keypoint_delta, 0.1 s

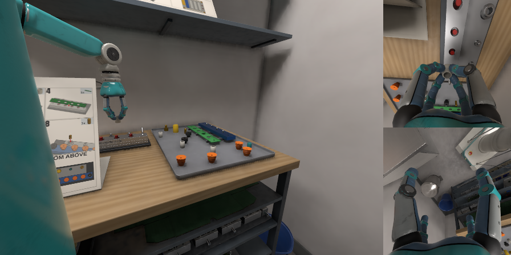R 401 71 7, 0 100 0, -64 0 77, 126, tips 0 -73 123, 72 0 123, 0 72 123, -72 0 123. L -287 103 549, 1 100 1, -95 1 30, 15, tips 0 14 123, 14 0 122, 0 -15 123, -15 0 123. Base. Head 50 15. Camera 1117, 0 26 97, 100 0 0

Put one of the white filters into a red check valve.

R500500500t500500500i500500500m500500500 L449501489515500497486500501t500496498i497500498m500506498r504500498 B500500500
